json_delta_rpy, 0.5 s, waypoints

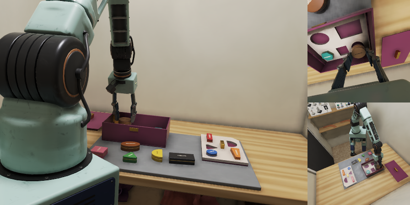R 551 354 81, 29 18 -94, -53 85 0, 50. Camera -179 -395 397, 75 62 -24, 65 -76 7

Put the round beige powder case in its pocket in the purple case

{"arm": {"position": {"x": 0.2, "y": 0.1, "z": -14.1}, "grip": 0.29}}
